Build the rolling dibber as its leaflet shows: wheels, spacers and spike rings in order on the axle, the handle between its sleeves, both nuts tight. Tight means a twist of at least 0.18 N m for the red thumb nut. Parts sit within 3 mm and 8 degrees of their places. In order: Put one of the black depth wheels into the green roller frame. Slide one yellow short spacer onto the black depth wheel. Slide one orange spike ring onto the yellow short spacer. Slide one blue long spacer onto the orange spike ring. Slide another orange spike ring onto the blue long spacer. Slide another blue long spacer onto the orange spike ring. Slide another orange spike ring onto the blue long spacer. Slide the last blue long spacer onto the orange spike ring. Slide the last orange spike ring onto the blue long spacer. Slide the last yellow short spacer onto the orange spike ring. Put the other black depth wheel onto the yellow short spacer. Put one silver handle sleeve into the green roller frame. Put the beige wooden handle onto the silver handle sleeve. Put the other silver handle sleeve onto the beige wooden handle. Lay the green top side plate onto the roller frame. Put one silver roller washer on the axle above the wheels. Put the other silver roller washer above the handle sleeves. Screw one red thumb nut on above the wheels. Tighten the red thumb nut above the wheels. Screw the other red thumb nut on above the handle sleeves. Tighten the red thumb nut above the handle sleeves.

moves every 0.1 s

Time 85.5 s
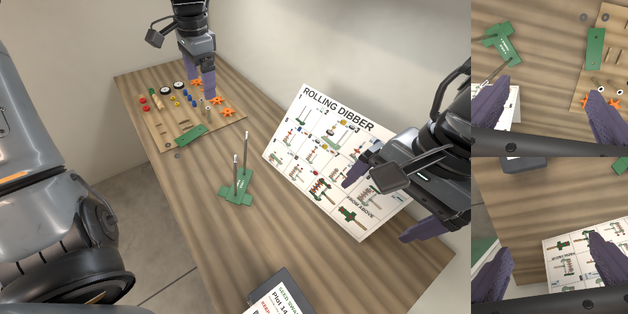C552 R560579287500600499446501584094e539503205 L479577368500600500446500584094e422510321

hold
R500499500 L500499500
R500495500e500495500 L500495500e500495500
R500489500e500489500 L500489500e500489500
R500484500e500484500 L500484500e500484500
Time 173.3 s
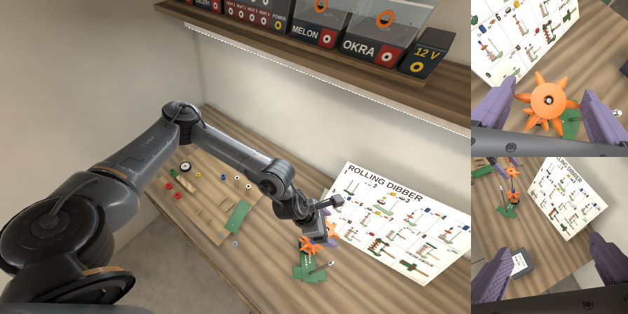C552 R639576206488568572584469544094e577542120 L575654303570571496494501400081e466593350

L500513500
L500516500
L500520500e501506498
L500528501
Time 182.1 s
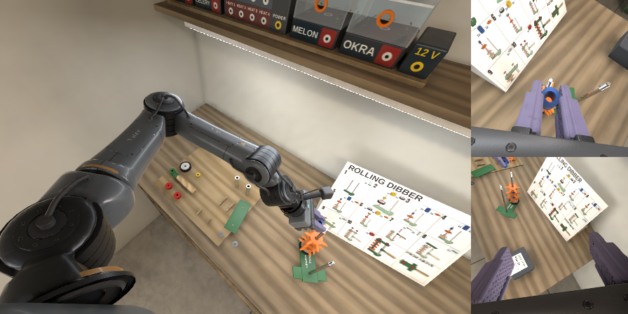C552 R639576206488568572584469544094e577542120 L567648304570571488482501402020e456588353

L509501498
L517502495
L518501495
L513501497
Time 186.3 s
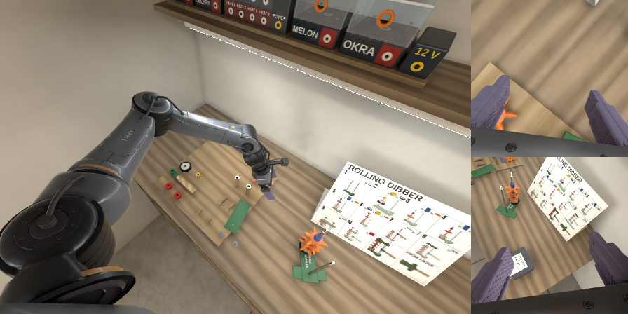C552 R639576206488568572584469544094e577542120 L540686358540592493482500402094e447588354

L483518544502500509500
L483519543503500510500
L484520541503500510500
L489522529501500506500
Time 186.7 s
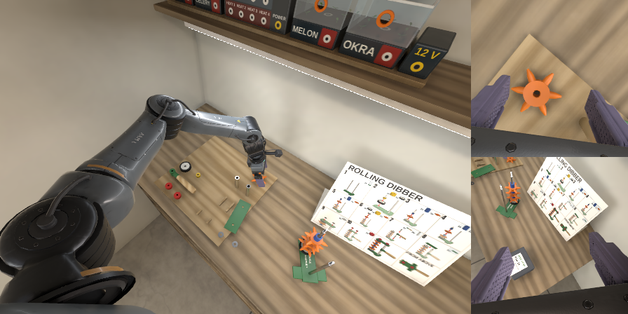C552 R639576206488568572584469544094e577542120 L533695376527596495482500402094e455590353

L493523518
L496515508501500501500
hold
hold
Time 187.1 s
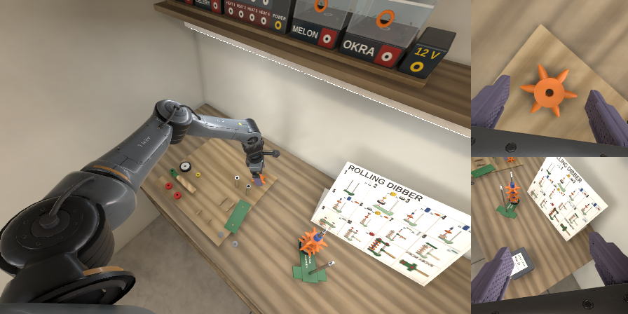C552 R639576206488569572584469544094e577542120 L532700379525597496482500402094e458593352

hold
L499508500
L499515500
L499517498
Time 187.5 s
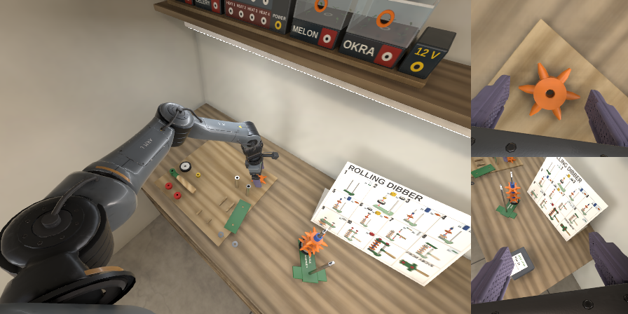C552 R639576206488569572584469544094e577542120 L531704379525597496482500402094e459595351

L501513499
L500508500500499500500
hold
L500500500
L500500500500500500474
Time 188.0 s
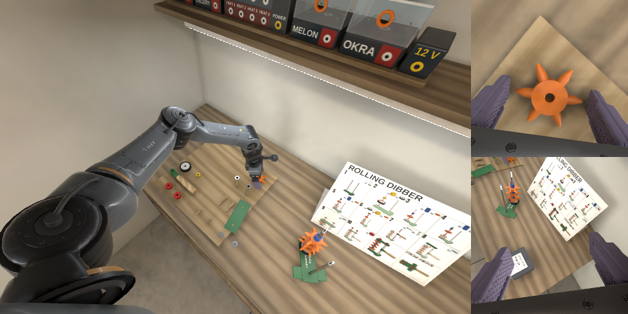C552 R639576206488568572584469544094e577542120 L532707379525597496483500402094e461597350

hold
hold
hold
hold
hold
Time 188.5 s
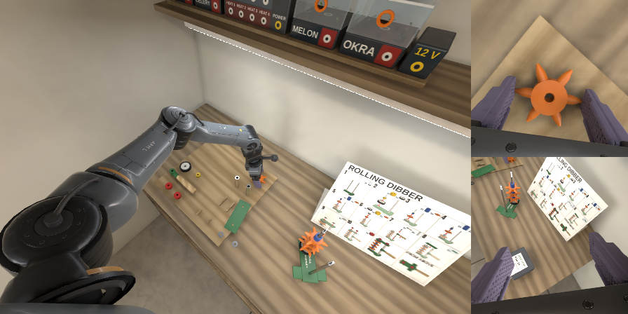C552 R639576206488568572584469544094e577542120 L532707379525597496483500402081e461597350

hold
hold
L501485498
L503471494
L507464489
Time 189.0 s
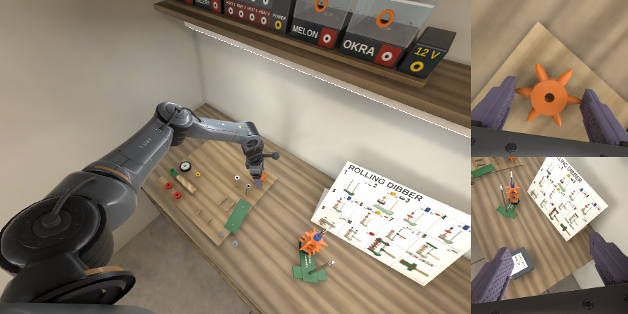C552 R639576206488568572584469544094e577542120 L532701377526597496483501402081e458594352

L511466480500499500500
L516468471
L519470466499499501500
L521472464499498501500
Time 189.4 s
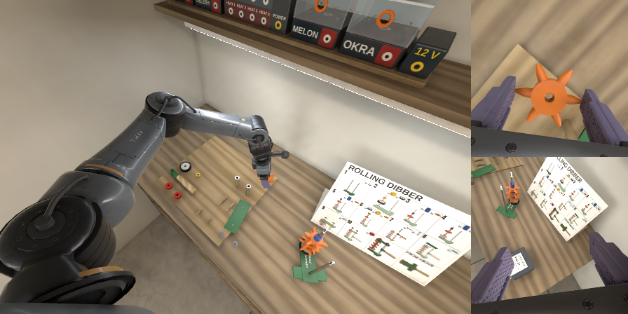C552 R639576206488568572584469544094e577542120 L539686366525597496484500401081e456588353

L522472463500498500500
L522473463e513490499
L523473464500499500500e517489498
L522473463499498500500e520491497
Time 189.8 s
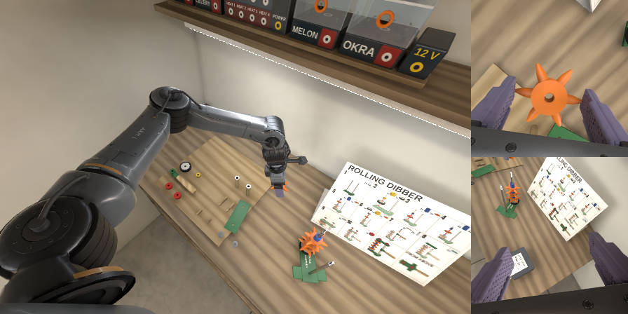C552 R639576206488568572584469544094e577542120 L549674350526597497487501401081e461584353

L521473463500498500500e522491496
L522472463500498500500
L523473463
L522473463500499500500
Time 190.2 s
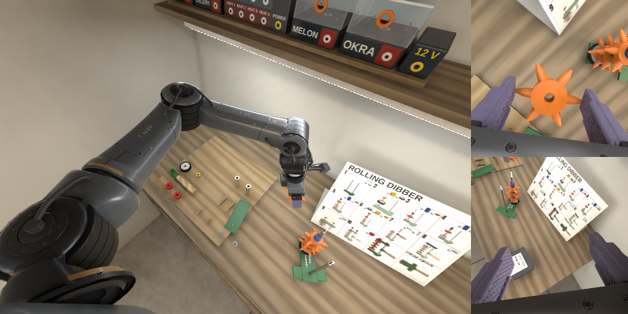C552 R639576206488569572584469544094e577542120 L559662334526597498490501401081e471580351

L521473462500498500500
L520474462
L520478463500499501500
L516489470500499501500
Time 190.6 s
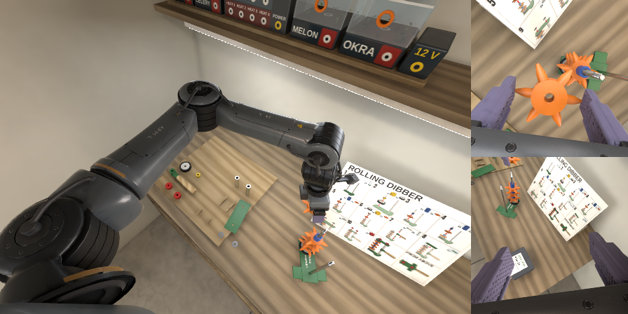C552 R639576206488569572584469544094e577542120 L568651317526597499492501400081e484575346

L511499478
L505502487
L502501494
L501500498
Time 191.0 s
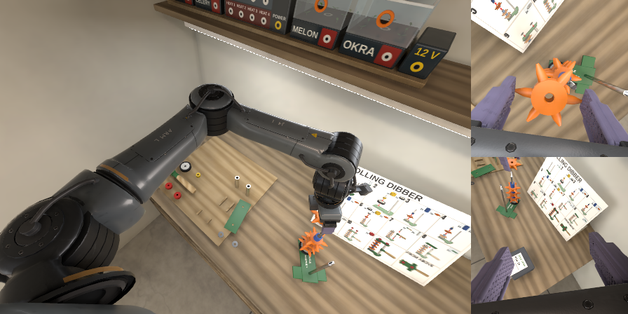C552 R639576206488569572584469544094e577542120 L572651311525597499493501400081e489576343

hold
hold
hold
L502501492
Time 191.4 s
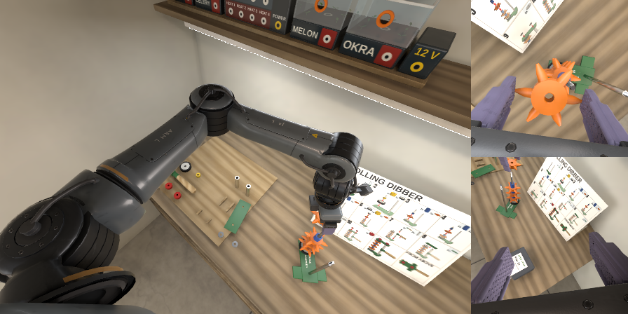C552 R639576206488568572584469544094e577542120 L572651310525597499492501400081e489576343

L504501484
L505501482e511495493
L504501486e509491495
L502500491e505493498
